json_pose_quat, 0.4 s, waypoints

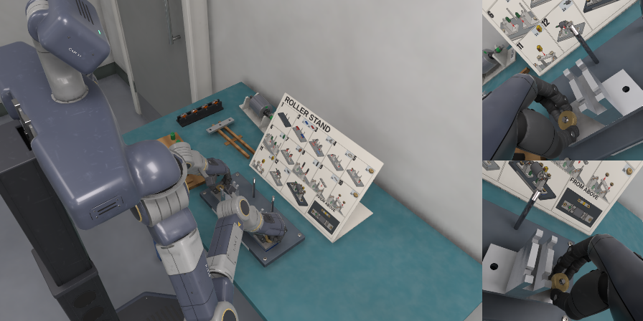R 397 -202 56, 1 0 -100, 97 -25 0, 18, tips 14 33 123, 24 65 125, 5 67 125, -10 41 57, -22 41 52. L 397 52 51, 1 1 -100, -100 -2 -1, 17, tips 21 -33 123, 24 -67 126, 6 -63 125, -10 -41 58, -21 -40 53. Base. Camera -109 -733 1130, 42 56 -71, 79 -61 0
{"right": {"position": [0.397, -0.202, 0.056], "rotation": [0.000, 0.790, 0.613, 0.003], "gripper": 0.018, "thumb": [0.014, 0.033, 0.123], "index": [0.024, 0.065, 0.125], "middle": [0.005, 0.067, 0.125], "ring": [-0.010, 0.041, 0.057], "little": [-0.022, 0.041, 0.052]}, "left": {"position": [0.397, 0.052, 0.051], "rotation": [0.005, -0.715, 0.699, 0.001], "gripper": 0.017, "thumb": [0.021, -0.033, 0.123], "index": [0.024, -0.067, 0.126], "middle": [0.006, -0.063, 0.125], "ring": [-0.010, -0.041, 0.058], "little": [-0.021, -0.040, 0.053]}, "base": [0.000, 0.000, 0.000]}

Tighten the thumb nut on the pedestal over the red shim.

{"right": {"position": [0.397, -0.200, 0.056], "rotation": [0.001, 0.910, 0.415, 0.000], "gripper": 0.003, "thumb": [0.019, 0.057, 0.113], "index": [0.021, 0.047, 0.119], "middle": [0.005, 0.049, 0.117], "ring": [-0.010, 0.043, 0.056], "little": [-0.022, 0.042, 0.051]}, "left": {"position": [0.394, 0.052, 0.051], "rotation": [0.002, -0.533, 0.846, 0.001], "gripper": 0.002, "thumb": [0.011, -0.048, 0.117], "index": [0.022, -0.050, 0.121], "middle": [0.006, -0.053, 0.121], "ring": [-0.010, -0.042, 0.056], "little": [-0.021, -0.041, 0.052]}}
